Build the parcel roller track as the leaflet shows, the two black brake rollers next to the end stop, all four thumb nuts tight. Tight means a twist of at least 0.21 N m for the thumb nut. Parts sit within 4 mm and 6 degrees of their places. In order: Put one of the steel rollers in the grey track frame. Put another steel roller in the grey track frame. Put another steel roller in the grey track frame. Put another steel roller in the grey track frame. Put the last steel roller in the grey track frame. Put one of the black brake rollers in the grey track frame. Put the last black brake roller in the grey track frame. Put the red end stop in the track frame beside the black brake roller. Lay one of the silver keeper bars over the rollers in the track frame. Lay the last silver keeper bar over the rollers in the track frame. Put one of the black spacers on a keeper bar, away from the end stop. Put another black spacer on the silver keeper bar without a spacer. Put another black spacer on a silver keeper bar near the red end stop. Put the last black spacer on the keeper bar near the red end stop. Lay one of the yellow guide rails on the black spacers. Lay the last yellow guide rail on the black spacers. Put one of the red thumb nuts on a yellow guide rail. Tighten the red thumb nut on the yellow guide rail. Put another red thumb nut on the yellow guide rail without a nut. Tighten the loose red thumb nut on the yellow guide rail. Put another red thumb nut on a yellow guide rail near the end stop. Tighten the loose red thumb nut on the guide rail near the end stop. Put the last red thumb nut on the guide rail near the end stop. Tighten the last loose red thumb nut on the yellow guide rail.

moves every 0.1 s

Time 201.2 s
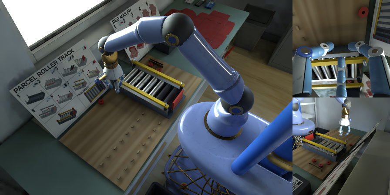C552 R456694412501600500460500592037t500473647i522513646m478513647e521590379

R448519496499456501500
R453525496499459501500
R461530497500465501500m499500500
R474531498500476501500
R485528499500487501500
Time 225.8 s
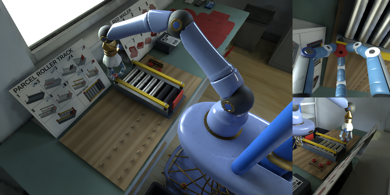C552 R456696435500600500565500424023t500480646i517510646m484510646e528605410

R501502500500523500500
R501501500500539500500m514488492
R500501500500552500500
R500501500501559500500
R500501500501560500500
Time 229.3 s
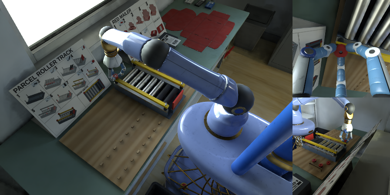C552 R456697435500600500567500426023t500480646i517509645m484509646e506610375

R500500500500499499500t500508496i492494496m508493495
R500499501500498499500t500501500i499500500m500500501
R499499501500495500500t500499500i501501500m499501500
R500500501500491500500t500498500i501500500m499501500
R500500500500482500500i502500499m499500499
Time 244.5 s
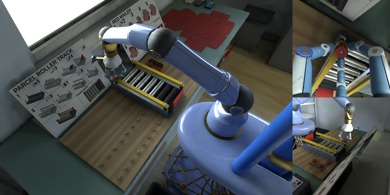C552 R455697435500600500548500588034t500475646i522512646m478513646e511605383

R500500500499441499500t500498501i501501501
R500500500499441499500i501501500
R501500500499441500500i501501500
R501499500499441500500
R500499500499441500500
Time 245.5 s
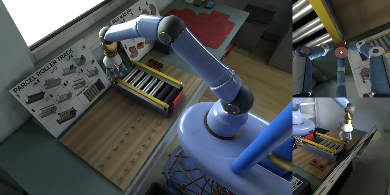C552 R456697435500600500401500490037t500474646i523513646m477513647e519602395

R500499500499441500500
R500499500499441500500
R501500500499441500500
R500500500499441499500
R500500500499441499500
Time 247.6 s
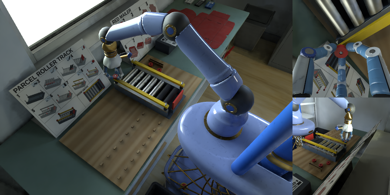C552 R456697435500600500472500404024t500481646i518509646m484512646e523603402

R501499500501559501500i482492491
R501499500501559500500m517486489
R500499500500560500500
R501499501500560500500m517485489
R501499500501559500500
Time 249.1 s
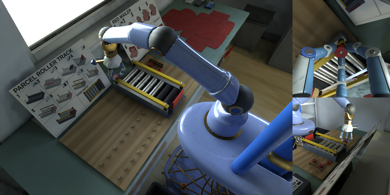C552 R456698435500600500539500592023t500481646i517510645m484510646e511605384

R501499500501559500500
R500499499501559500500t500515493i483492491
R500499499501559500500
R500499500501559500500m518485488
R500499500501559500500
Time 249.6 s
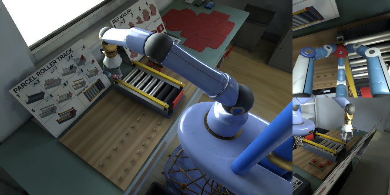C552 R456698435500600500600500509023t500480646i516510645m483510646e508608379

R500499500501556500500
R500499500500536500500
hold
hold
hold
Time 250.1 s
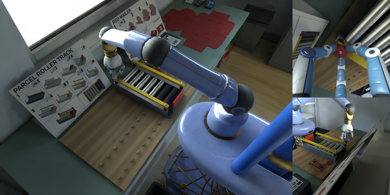C552 R456698435500600500590500457023t500481646i516510645m483510646e506610377

R499499500501499500500t500508497i492495496m509492495
R499499500501497500500t500499500i500499500m501500500
R500499500500492500500i501500500m499500500
R500499500499486500500t500498500i501501500m499500500
R500500500500476500500t500498500m499500500
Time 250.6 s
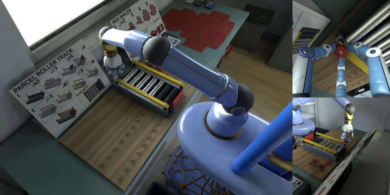C552 R456698435500600500596500471028t500478646i518512646m481511647e507609377

R500500500500464500500t500497499i502501499m498501499
R500500500499453500500t500497500i503501499m497502499
R500499500499446500500e505495507
R501499500500443500500i501500500m498502500
R501500499500442500500t500499500i501500501m498501500
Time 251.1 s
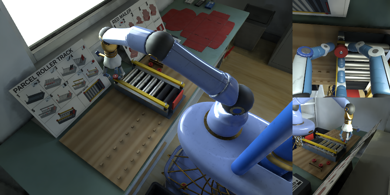C552 R456698435500600500581500558034t500475646i521513645m478513646e509606381

R500500500499442500500t500498500i502500501
R500500500499442499500i502501501
R500499500499442500500t500499501
R500499499499442500500
R501499500499442500500
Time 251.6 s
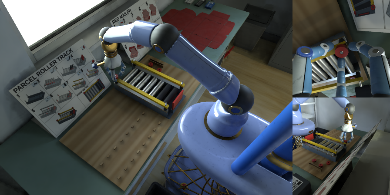C552 R456698435500600500488500599037t500473647i522513646m477513646e513603386

R501500500499442500500
R501500500499442500500
R500499500500442500500
R500499501500442500500
R500500500499442499500
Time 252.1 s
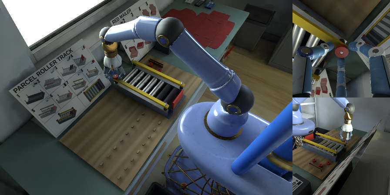C552 R456697435500600500407500538037t500474647i523513646m477513646e517602392

R500500501499442499500
R500500500499442500500
R501500500499442500500
R500500500499442500500e505501508
R500500500500443500500
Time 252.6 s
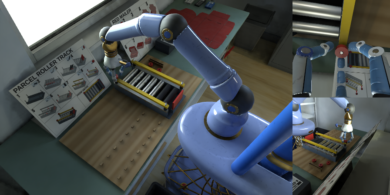C552 R456698435500600500422500437037t500474647i523514646m477513646e521602398

R500500500500443500500
R500499501500442499500
R500500501499442499500
R500500500499442499500
R500500500499442500500
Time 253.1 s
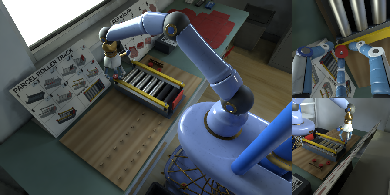C552 R456697435501600500517500401037t500474647i523514646m477513646e524603404

R500500499499442500500
R500500500499446500500
R500499500500466500500
R500499500500487500500
hold
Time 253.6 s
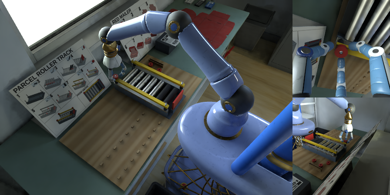C552 R456697435500600500572500430037t500474647i523514646m477513646e526605408

hold
R500500500500502500500t500504500i499499501m502499501
R500500500500503500500t500506500i497498501m503498501
R500500500500507500500t500506500i496497500m504498500
R500500500500513501500t500505500i495497500m505497500
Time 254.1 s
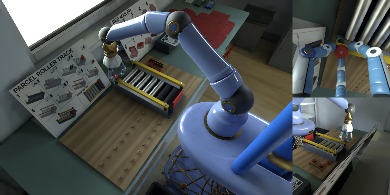C552 R456697435500600500566500425029t500479647i520512647m480512647e526605408

R500500499501525501500t500502499i498499499m502499499
R501500499501536500500t500505497i494496497m506496497
R501500500500547500500t500510495i489494494m511494494
R500499500500555500500t500513494i485493492m514491492
R500499500501559500500t500516493i481491490m518489490
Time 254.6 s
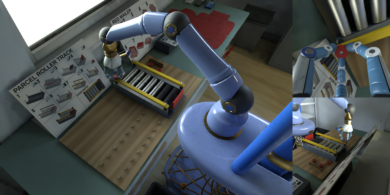C552 R456698435500600500493500400023t500481646i518509645m483511645e524603404

R500499499501559500500t500516492i480490488m520487488
R500499499501559501500t500516492
R500499500501559501500i480491489m519487489
R500498500500559500500i480492490m518487489
R500499500500559500500
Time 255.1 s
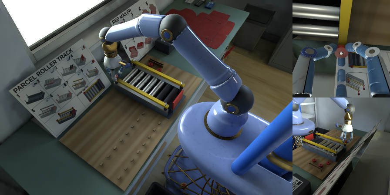C552 R456698435500600500409500459022t500482646i517509645m483510645e521602398

R500499500501560500500
R500499500501560500500
R500499500501559500500t500515493i481492490
R500499500501559501500
R500499500501559501500
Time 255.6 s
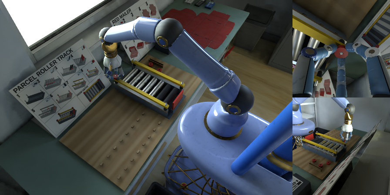C552 R456698435500600500422500562022t500482646i517509645m483510646e517602392

R500499500501559500500t500514493i482493491m517488490
R500499500500559500500
R501499500501559500500
R501499500501559500500
R501499500501560500500e491505486
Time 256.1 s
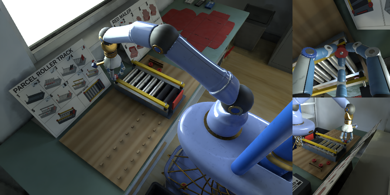C552 R455698435500600500518500598023t500482646i517509645m483511646e513604386

R501499500501560500500i481494490m517487489
R501499500501559500500
R501499500501559500500i480496491m516485490
R501499500501560500500
R501499500501560500500i478498490m514483490
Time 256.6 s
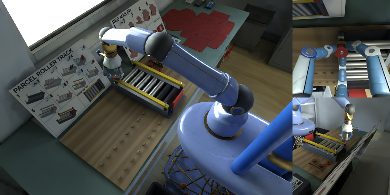C552 R456698435500600500595500530023t500482646i519506646m486513645e509607380

R501499500501556500500
R501499501500536500500i476501490m511480490
R500499501500514500500m509479491
Ri476502490m507478490
Rt500513494i477503490m507477490
Rt500510496i483498493m508484493
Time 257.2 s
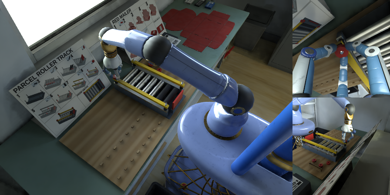C552 R456698435500600500599500489023t500481646i519507646m487515645e507609378

Rt500503498i494500498m503495498
Rt500499500i501499500m500501500
Rt500499500i501500500m499500500
Rt500499500i502501500m498500500
R501499500500501500500t500498500i502501500m498500500
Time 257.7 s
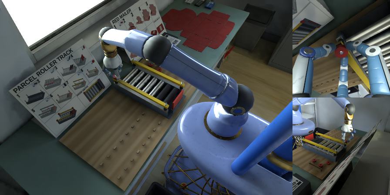C552 R456698435500600500599500488028t500478646i521507646m486517646e507609378

Rt500495500i504504500m494501500
Rt500494500i503505501m492499501
Rm493498501
Ri501503500m495498500
Ri500502500m497498500
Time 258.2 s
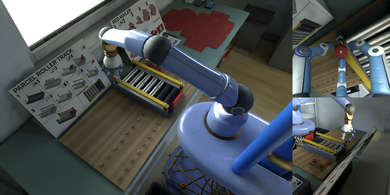C552 R456698435500600500599500488039t500472646i524512646m477515646e507608378

Ri500502500
hold
R500500500
hold
R500498500
R500487500
R501476501500498500500
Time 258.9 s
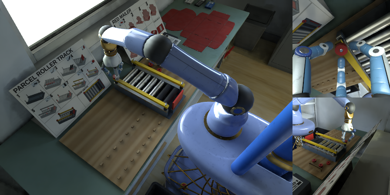C552 R456694435500600500599500488039t500472646i524514647m476514646e508608378

R504476504500487500500
R506482507500474500500
R508485510499464500500
R510485513499458500500
R512485515500456500500
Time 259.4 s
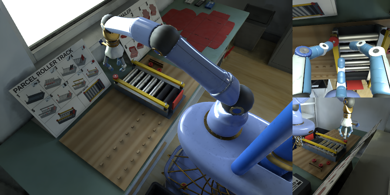C552 R460685440500600500590500544039t500472646i524514647m476514646e513602382

R513486515500456500500
R513488514500456499500
R513489515499456499500e509495512
R513490515499456500500
R513491515499456500500
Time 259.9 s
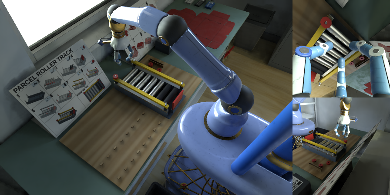C552 R466679448500600500530500595039t500472646i524514647m476514646e519597388

R513492516500456500500
R513493516500456500500
R513494516500456500500
R513495516499456499500
R513497516499456499500
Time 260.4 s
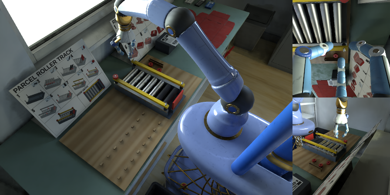C552 R473676457500600500452500588039t500472646i524514647m476514646e525595396

R513499516499456500500
R514500515499456500500
R513501515500456500500
R513503516500456500500
R513505516499456500500
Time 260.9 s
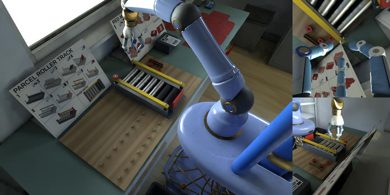C552 R480677465500600500403500526039t500472646i524514647m476514646e531595404

R513508516499456500500
R513511515500456500500
R513515515500456500500
R513520515500457500500
R512528515500457500500
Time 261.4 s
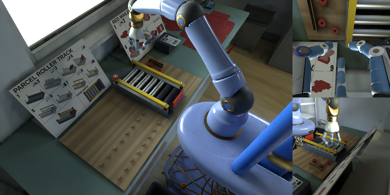C552 R487685473500600500414500448039t500472646i524514647m476514646e536599412

R512536514500457500500
R510546512500463500500
R507551509500472500500
R503544505500485500500
R501533502e494515505
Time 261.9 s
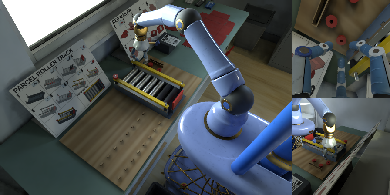C552 R491708478500600499450500414039t500472646i524514647m476514646e538610421

R501518500
hold
hold
hold
R500507500
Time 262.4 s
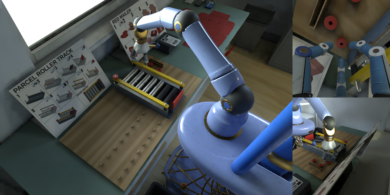C552 R491711478500600500449500414039t500472646i524514647m476514646e536611421

R500515500
R500519500500499500500
R500518500
R500515500
R500509500
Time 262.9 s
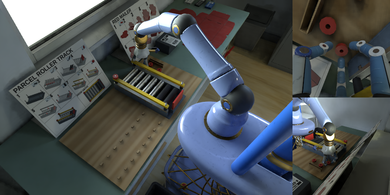C552 R491720478500600500450500413039t500472646i524514647m476514646e535616423

R500504500
hold
R500500500
hold
Rt500502500i498499500m501499500
Rt500508500i496497500m506496500
Rt500507500m508495500
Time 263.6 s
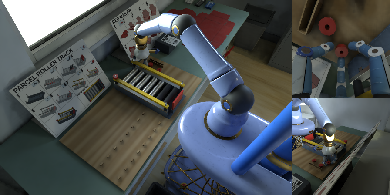C552 R491721478500600500450500413032t500477646i522512647m479512646e535617423

Ri496497500m504498500
Rt500504500i496498500m504498500
Rt500501500i499500500m501500500
Rt500508497i489494495m511494495
Rt500515493i481489489m519489489
R500498500t500515492i480489488m520488488
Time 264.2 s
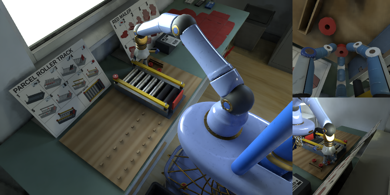C552 R491721478500600500450500413023t500481646i518510646m483510646e535617423

R500490500t500513494i483491491m518490490
R500481500t500512494i484492492m517490491
R500477500
R500478500
R500486500
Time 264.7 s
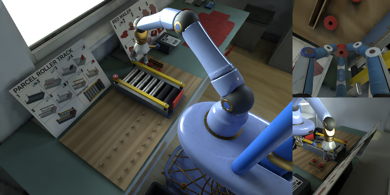C552 R491711478500600500450500413023t500481646i518510646m483509646e536612422

hold
hold
hold
R499487499500497500500
R497473498500493500500t500510496i488493494m515492492
R493461494500482500500
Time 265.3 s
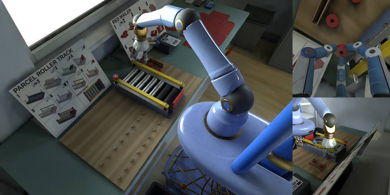C552 R490705478500600500454500411023t500481646i518510646m483509646e537609420

R488457491499471500500
R484459489499462500500t500510495i487493494
R482467488499459500500t500512494i485493493m517490491
R483480488499461500500t500514493i483492491m519489489
R485491490500466500500i482491490
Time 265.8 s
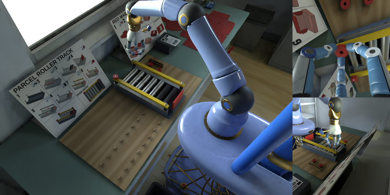C552 R482687472500600500517500401023t500481646i518510646m483510646e539603417

R490503493500475500500t500514493m520488488
R494510495500485500500i482490490
R497509498500493500500t500515493m521488487
Rt500512494i484492492m518490489
Rt500510496i487494495m515491492
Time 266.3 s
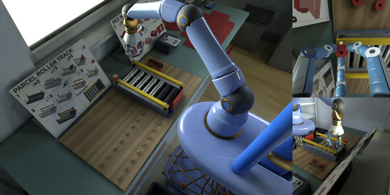C552 R479689470500600500542500409023t500481646i518510645m483510646e537604418

Ri487494494
R500501500
R500506500
R500511500
R500512500
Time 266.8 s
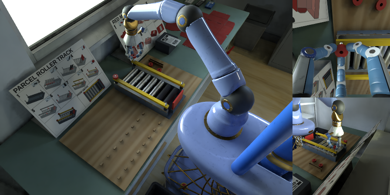C552 R479692470500600500542500409023t500481646i518510646m483509646e537605418

R500510499t500510495i488495494m514492492
R500506499
hold
hold
Rt500511495i486493493m515491491
R500500500i485493493m516490491
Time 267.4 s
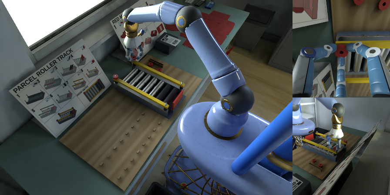C552 R479695469500600500542500409023t500481646i518510646m483510646e537606418

R500503500
R500506500500502500500
R500505500500511500500
R500502500500523500500
R500501500500539500500t500513494i483492492m518489490
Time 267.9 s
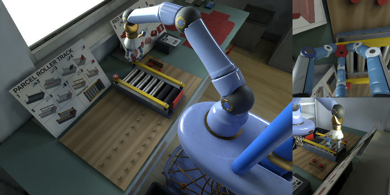C552 R479696470500600500527500404023t500481646i518510646m483510645e536607418

R500501500500551500500t500515493i480491490m520488488
R500501500501557500500t500517491i478490488m522486486
R501501500501559500500
R500501500501559500500
R500501500500559500500
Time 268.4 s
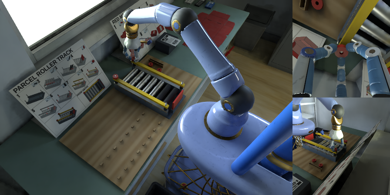C552 R479697470500600500433500425022t500482645i518509645m484510645e532606414

R500501500500559500500
R500501500501559500500e488500489
R500501500501559500500
R500500500501559500500
R500501500500559500500
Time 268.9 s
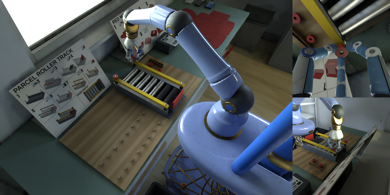C552 R479697470500600500403500523022t500482645i518509645m483510645e527606410

R500501500501559500500i478491488m523485485
R500500500501559500500
R500501500501558500500
R500501500500558500500
R500500500500558500500
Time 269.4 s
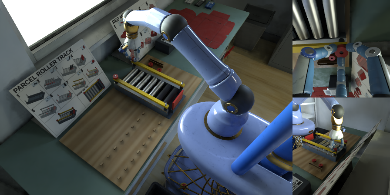C552 R479697469500600500473500596022t500482645i518509645m483509645e522607406

R500500500501558500500
R500500500501559500500
R501500500501559500500
R501500500501558500500
R500500500501558500500
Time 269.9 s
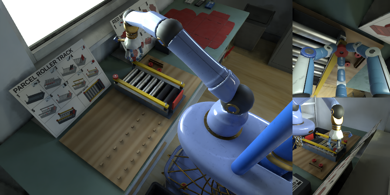C552 R479697470500600500571500570022t500482645i518509645m483509645e518609402

R500500500500558500500e490509492
R500500500500558500500t499517492i477492488
R500500500501558499500
R501500500501558499500
R500500500501558500500
